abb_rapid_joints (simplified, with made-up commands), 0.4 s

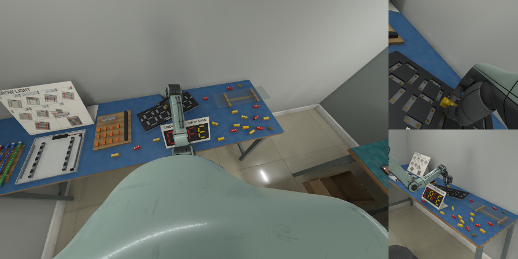R joints 6 28 86 13 -77 -20, 755 0 93, 5 1 -100, 96 26 5, 0, tips 20 43 149, 22 72 150, 8 53 80, -13 50 72. Torso joints 635. Base. Camera 96 -18 799, 50 -14 -86, -26 -96 0
MoveAbsJ [5.5,28.3,86.3,13.3,-76.8,-19.6], v10, fine, tool0;
g_MoveTo 0.3;
Set_thumb [19.7,43.1,148.8];
Set_index [21.5,72.1,150.0];
Set_middle [8.2,52.9,80.4];
Set_ring [-13.5,49.7,72.1];
Set_torso [634.5];
Set_base [0.0,0.0,0.0];

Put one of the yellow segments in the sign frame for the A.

MoveAbsJ [0.9,27.7,81.7,11.4,-70.9,-16.9], v150, fine, tool0;
g_MoveTo 0.6;
Set_thumb [20.6,48.2,147.5];
Set_index [22.2,67.1,148.7];
Set_middle [8.1,52.9,80.9];
Set_ring [-13.4,49.2,72.6];
